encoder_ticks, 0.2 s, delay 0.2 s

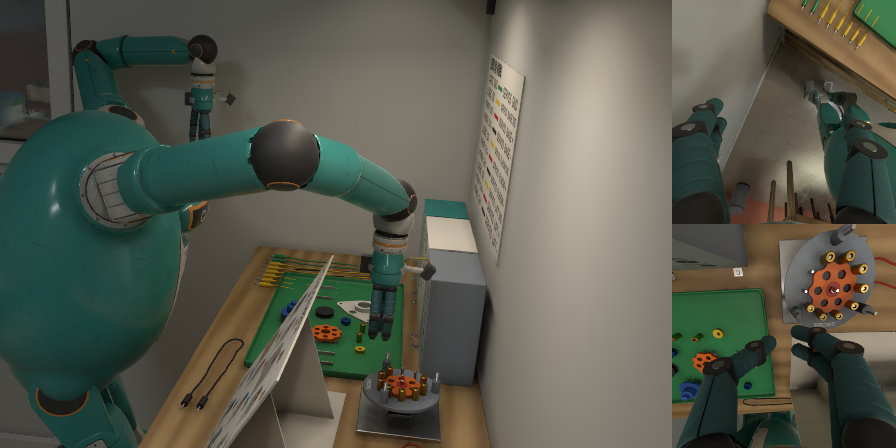R joints 117 82 -116 105 -73 69 -28, 444 -350 129, -4 -3 -100, -43 -90 4, 16, tips 0 -17 145, 12 16 146, -12 16 146. L joints 85 123 -49 132 -55 96 -53, 253 375 299, 0 0 -100, 0 -100 0, 126, tips 0 75 145, 12 -74 147, -12 -74 147. Torso joints 469. Base. Camera -51 -1385 691, 34 89 -31, 94 -34 7
3377,2985,725,3239,1219,2829,1727,16,0,-17,145,12,16,146,-12,16,146,3019,3446,1491,3551,1418,3138,1445,126,0,75,145,12,-74,147,-12,-74,147,469,0,0,2048

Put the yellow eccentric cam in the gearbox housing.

3359,2832,742,3264,1199,2731,1903,16,0,-17,145,12,15,146,-12,16,146,3021,3448,1492,3551,1420,3139,1443,126,0,75,145,12,-74,147,-12,-74,147,468,0,0,2048
